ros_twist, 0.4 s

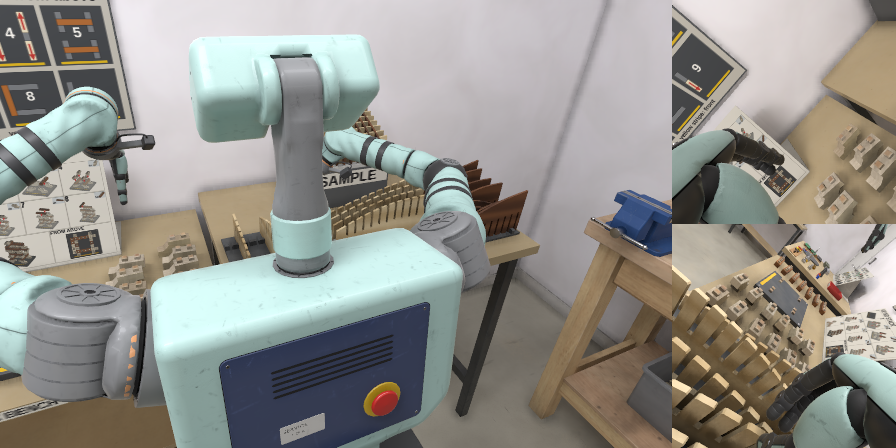R 579 -182 122, 0 4 -100, 14 99 4, 12, tips 13 27 104, 18 51 105, 3 52 105. L 537 203 263, 0 0 -100, -100 0 0, 81, tips 13 10 103, 18 -89 104, 3 -89 105. Base. Camera -317 132 658, 77 -36 -52, -40 -92 4

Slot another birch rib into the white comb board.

right_twist: {linear: {x: 0.002, y: 0.013, z: -0.004}, angular: {x: 0.00, y: 0.00, z: 0.06}}
right_gripper: {position: 0.011}
right_thumb: {thumb_x: 0.000, thumb_y: 0.000, thumb_z: 0.000}
right_index: {index_x: 0.000, index_y: 0.000, index_z: 0.000}
right_middle: {middle_x: 0.000, middle_y: 0.000, middle_z: 0.000}
left_twist: {linear: {x: 0.000, y: 0.000, z: 0.000}, angular: {x: 0.00, y: 0.00, z: 0.00}}
left_gripper: {position: 0.081}
left_thumb: {thumb_x: 0.000, thumb_y: 0.000, thumb_z: 0.000}
left_index: {index_x: 0.000, index_y: 0.000, index_z: 0.000}
left_middle: {middle_x: 0.000, middle_y: 0.000, middle_z: 0.000}
cmd_vel: {linear: {x: 0.000, y: 0.000}, angular: {z: 0.000}}
